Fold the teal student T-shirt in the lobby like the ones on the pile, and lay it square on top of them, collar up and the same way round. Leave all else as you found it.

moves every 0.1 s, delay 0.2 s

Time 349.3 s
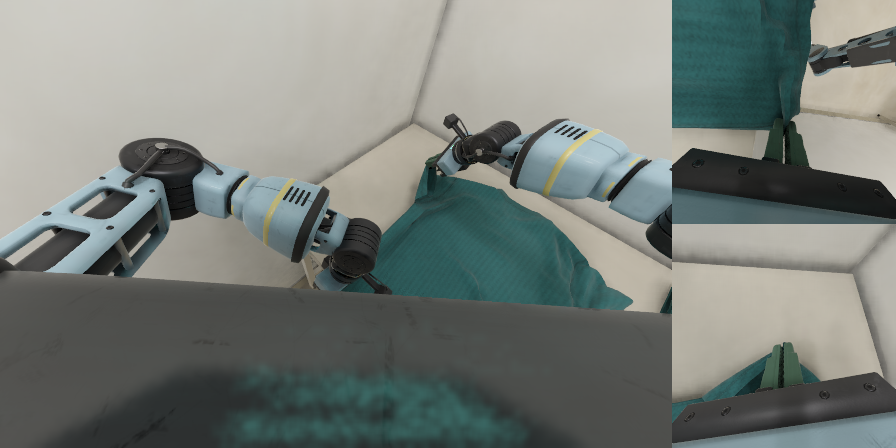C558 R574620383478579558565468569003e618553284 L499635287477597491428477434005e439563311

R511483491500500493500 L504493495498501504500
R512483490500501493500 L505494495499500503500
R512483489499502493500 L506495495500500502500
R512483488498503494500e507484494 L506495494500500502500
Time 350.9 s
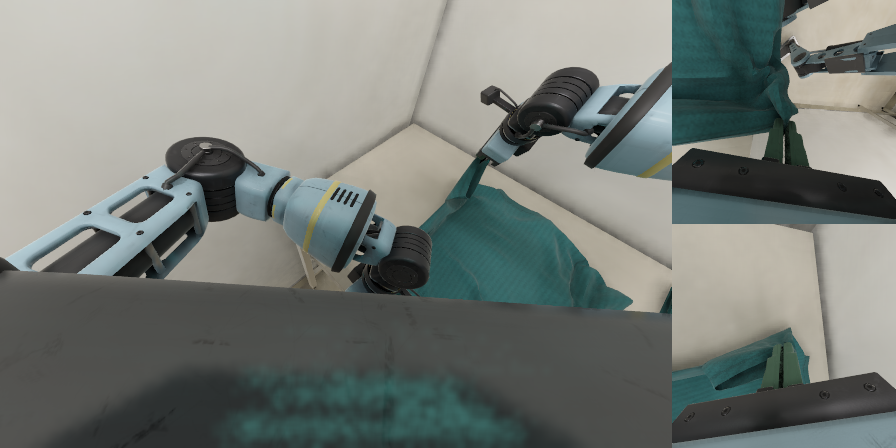C558 R593595362515586549561453564002e629535273 L509628277466593488430467436005e456562309

R501499499
hold
hold
hold
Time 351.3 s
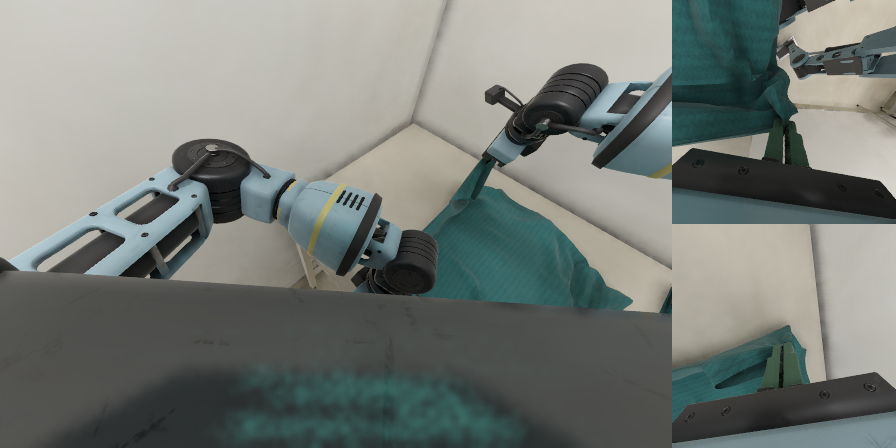C558 R594594360517586548561453563002e630535272 L510628276466593488431466436005e457562308

hold
hold
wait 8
R505502495498501499500 L502500498
R510505489497502498500 L504501496
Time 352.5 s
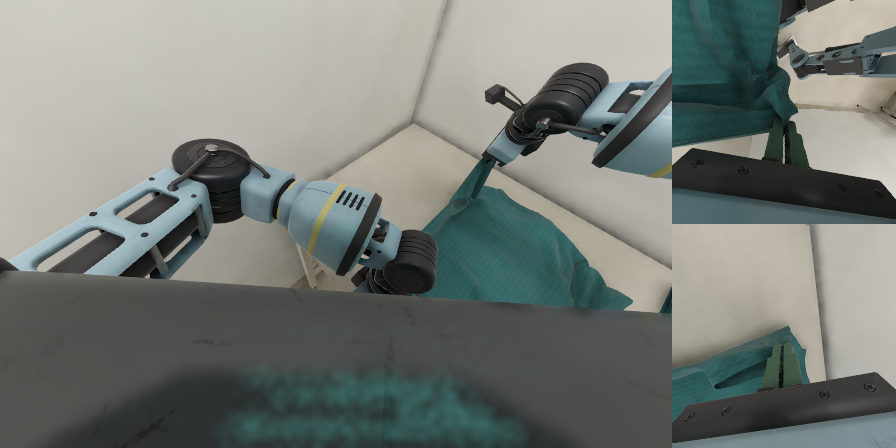C558 R594594360517586548561453563002e630535272 L510628276466593488431466436005e457562308

R513507486496503498500 L505501495
R514508485495503498500 L505501495
R516509484494503497500 L505502494
R517511482494503497500 L506503494
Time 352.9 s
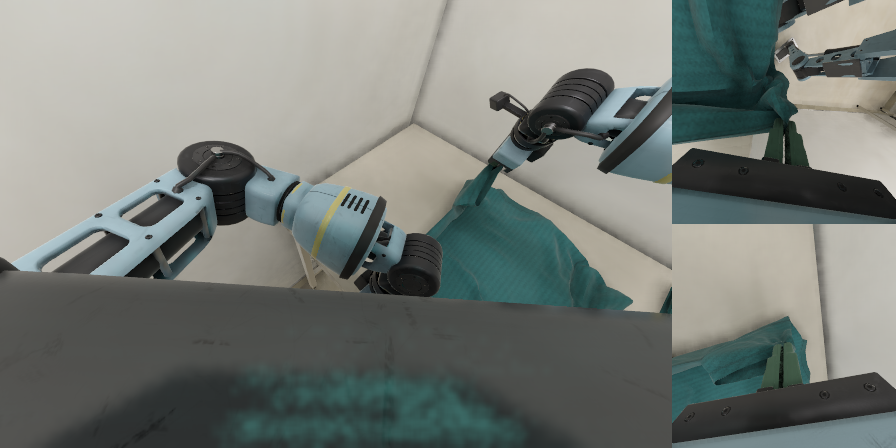C558 R599597354521588542562455564002e632535269 L512628274466593488430466437005e459563308

R518512481494504497500 L507503493
R519513480493505496500e505499492 L507503492
R519514479493505496500 L507504492
R519515479493504496500 L508504493
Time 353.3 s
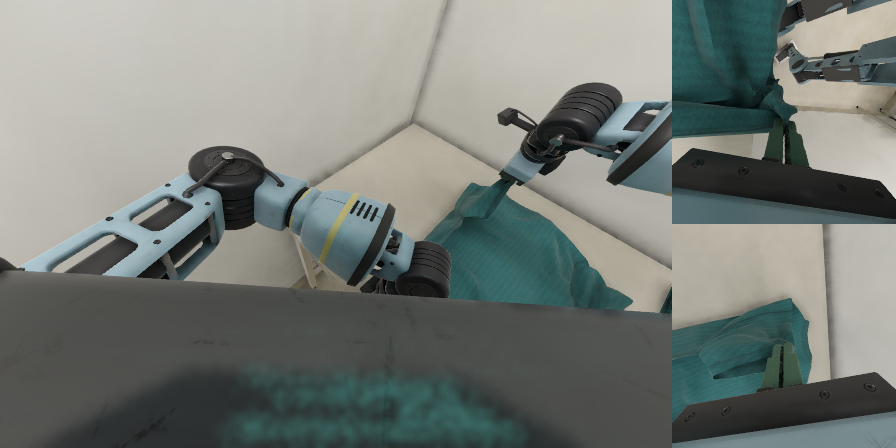C558 R607602346527591532564458564002e634536266 L515629271466593488431466436005e463564306

R520517478492504496500 L508504493
R520518479492505496500 L507504492
R519518480493504497500 L507505492
R518519480493503497500 L507505493
